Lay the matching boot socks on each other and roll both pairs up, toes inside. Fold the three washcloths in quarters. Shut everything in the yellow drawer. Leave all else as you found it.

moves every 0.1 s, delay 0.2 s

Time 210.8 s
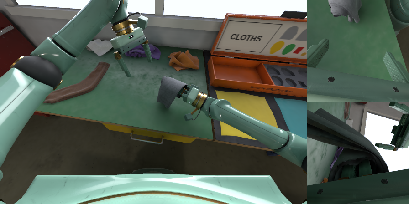C557 R517590334419503558473410467006e617581256 L488574340531591471432500427109e426548305 E500557

R499500500484500512500
R499499500484500512500
R499499499485500510500
R500500499491500506500
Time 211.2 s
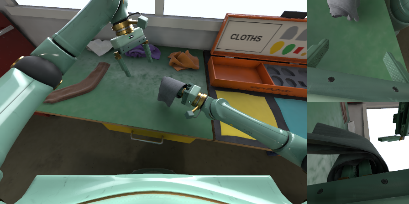C557 R516590334419503558489401490006e617581256 L488574340531591471432500427109e426548305 E500557

hold
hold
R500499500
hold
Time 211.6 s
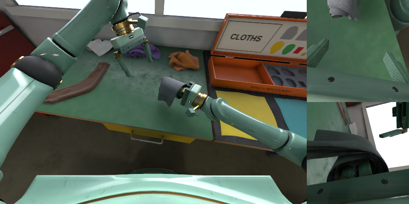C557 R516590334419503558496400501006e617581256 L488574340531591471432500427109e426548305 E500557

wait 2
L505500497503499500500e502507499
L511501495507498501500
L517503492511496503500
L520504491513495504500
L522505490514494504500
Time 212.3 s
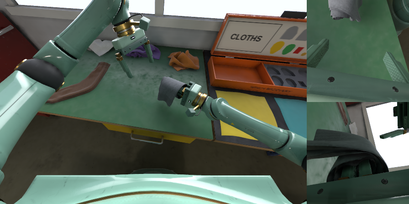C557 R516590334419503558496400501006e617581256 L490574339531592476433503426109e426550305 E500557

L522504490514494504500
L522504490514495504500
L522503490514495503500e513508499
L521504491514495503500
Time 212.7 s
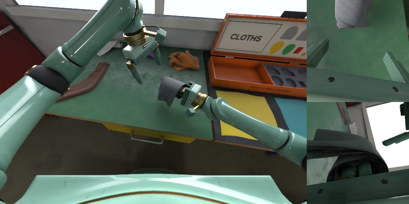C557 R516590334419503558496400501006e617581256 L499576336526597497439514422109e428554304 E500557

L519505492514495504500
L517509494511496503500
L515513497507497502497
L511520501
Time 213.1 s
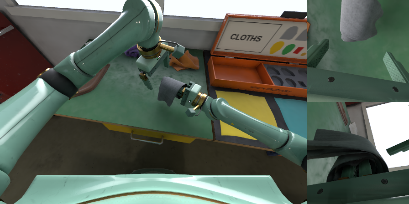C557 R516590334419503558496400501006e617581256 L507578333520596519443527422109e434557304 E500557

L507525505
L505527507e507525489
L505526506
L504521504
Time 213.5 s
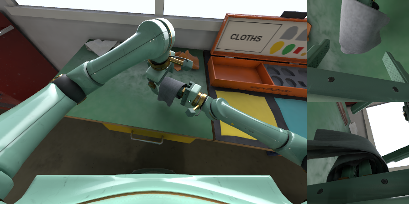C557 R516590334419503558496400501006e617581256 L512586333517595525445530422106e438562302 E500557

L503514503501500500500
L501507502
hold
hold
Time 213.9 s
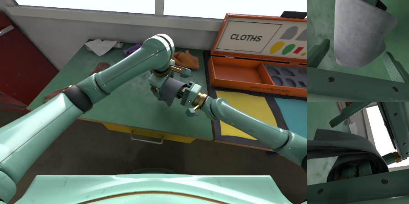C557 R516590334419503558496400501006e617581256 L514595335517595525445530422106e441569299 E500557

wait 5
L500499500
hold
hold
L500499499
hold
hold
hold
L500500500500500500497
hold
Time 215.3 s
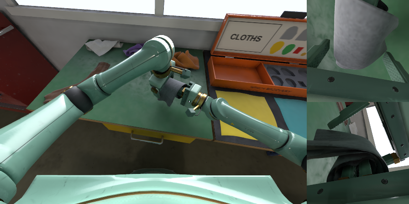C557 R516590334419503558496400501006e617581256 L514595336517595525445531422106e441569299 E500557

L501500501
L501499502500500500497
L501499502
L501499502500500500497
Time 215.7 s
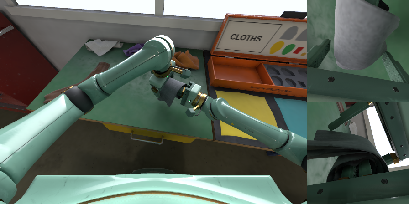C557 R516590334419503558496400501006e617581256 L514596336517595525445531422100e441569299 E500557

hold
L501499501501500500497
hold
L500500500500500500497
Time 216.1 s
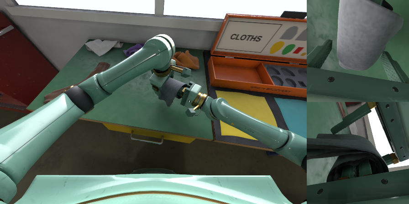C557 R516590334419503558496400501006e617581256 L515595337517595525445531422094e442569299 E500557

hold
L500500500500500500497
hold
L500499499500500500497
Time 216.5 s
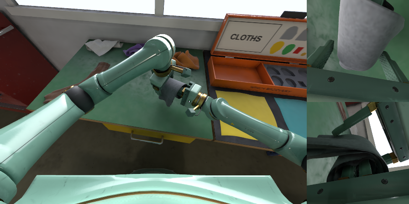C557 R516590334419503558496400501006e617581256 L515595337517595525445531422088e442569299 E500557

L500499499
L500499500500500500497
L500500500
L500500500500500500497
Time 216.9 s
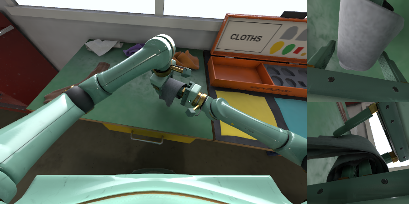C557 R516590334419503558496400501006e617581256 L515595337517595525445531422082e442569299 E500557

hold
L500499499500500500497
hold
L500499499500500500497
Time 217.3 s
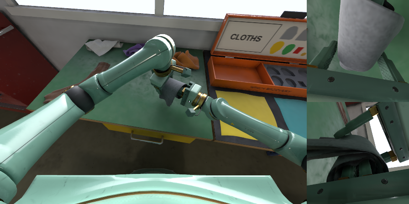C557 R516590334419503558496400501006e617581256 L515596337517595525445531422076e442569299 E500557

hold
L500500500500500500497
hold
L500500500500500500497
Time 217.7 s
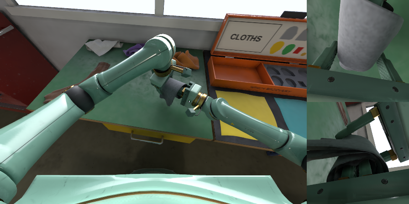C557 R516590334419503558496400501006e617581256 L515595337517595525445531422070e442569299 E500557

hold
L499499499500500500497
hold
L500499499501500500497
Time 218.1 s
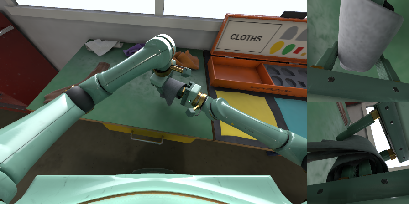C557 R516590334419503558496400501006e617581256 L515596337517595525445531422064e443569299 E500557

hold
L500500500500500500497
hold
L500499499500500500497
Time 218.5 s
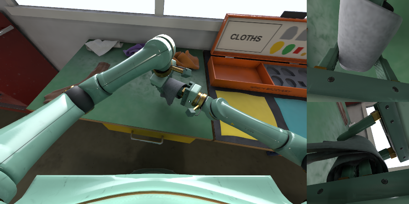C557 R516590334419503558496400501006e617581256 L515595337517595526445531423059e442569299 E500557

L500499499
L500500499500500500497
hold
L500499500500500500497
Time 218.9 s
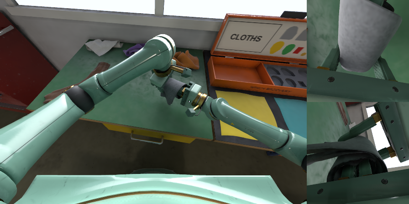C557 R516590334419503558496400501006e617581256 L515595337517595526445531422053e442569299 E500557

L500499500
L500499499500500500497
hold
L499500499500500500497
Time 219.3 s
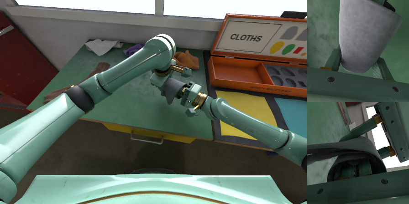C557 R516590334419503558496400501006e617581256 L515595337517595526445531422049e442569299 E500557

hold
L500500500500500500497
hold
L500499499500500500497
